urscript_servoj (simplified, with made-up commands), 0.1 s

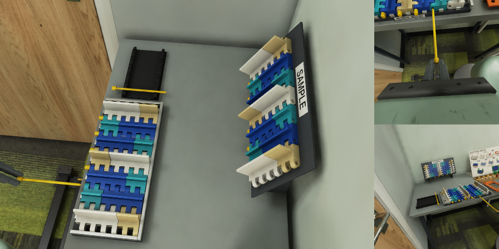R joints -85 16 19 133 -55 59 145, 109 349 849, 65 0 -76, 0 -100 1, 10. Torso joints 401. Base. Camera 568 16 1695, -5 53 -84, 99 10 0
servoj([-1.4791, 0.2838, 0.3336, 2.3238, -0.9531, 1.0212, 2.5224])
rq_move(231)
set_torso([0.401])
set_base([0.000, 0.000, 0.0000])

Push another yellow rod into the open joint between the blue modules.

servoj([-1.4809, 0.2973, 0.3305, 2.3284, -0.9666, 1.0085, 2.5403])
rq_move(254)
set_base([0.000, 0.000, 0.0001])
